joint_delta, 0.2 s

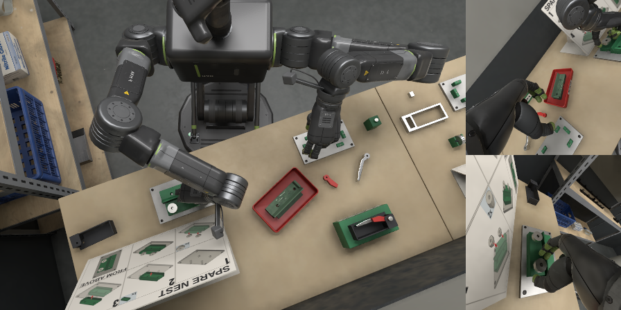R joints 129 2 -120 83 115 -104 164, 483 -67 55, 0 0 -100, -13 -99 0, 41, tips 15 18 124, 24 75 125, 7 74 125, -10 40 65, -21 40 58. L joints 139 74 -80 140 101 -95 63, 331 247 192, 0 0 -100, -100 7 0, 52, tips 15 -13 124, 23 -80 125, 6 -81 125, -10 -41 66, -21 -39 59. Torso joints 178. Base. Camera 574 45 1009, -23 0 -97, -1 100 0

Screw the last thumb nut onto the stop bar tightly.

R513512510541458516443502t500499500i500500500m500503501r500500501l500500500 L500500500500500500500499t500501500i500500500m500500500r500500500l500500500 B500500500
